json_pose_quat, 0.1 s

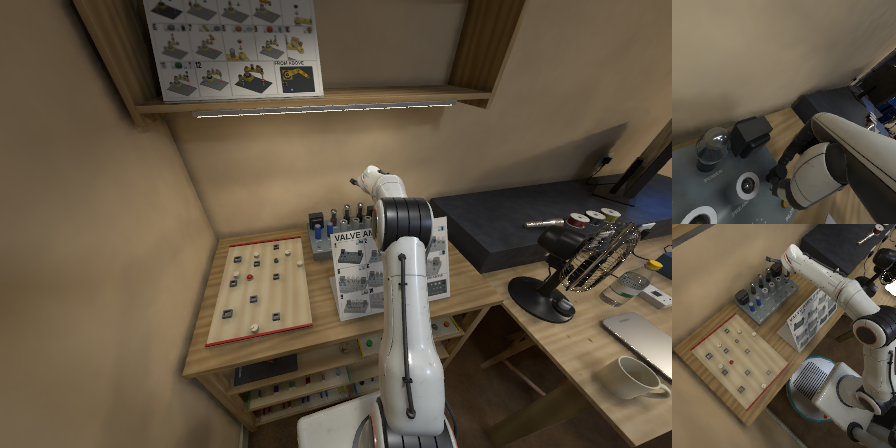R 772 -304 924, 0 0 -100, 40 -92 0, 10, tips 22 44 177, 22 87 179, 10 64 89, -14 61 79, -31 59 72. Base. Camera 26 132 1545, 77 -21 -61, -27 -96 0
{"arm": {"position": [0.772, -0.304, 0.924], "rotation": [0.001, -0.979, -0.204, -0.001], "gripper": 0.010, "thumb": [0.022, 0.044, 0.177], "index": [0.022, 0.087, 0.179], "middle": [0.010, 0.064, 0.089], "ring": [-0.014, 0.061, 0.079], "little": [-0.031, 0.059, 0.072]}, "base": [0.000, 0.000, 0.000]}

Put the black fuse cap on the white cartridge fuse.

{"arm": {"position": [0.771, -0.303, 0.924], "gripper": 0.000, "thumb": [0.023, 0.057, 0.174], "index": [0.024, 0.074, 0.175], "middle": [0.010, 0.064, 0.090], "ring": [-0.015, 0.060, 0.079], "little": [-0.031, 0.059, 0.073]}}
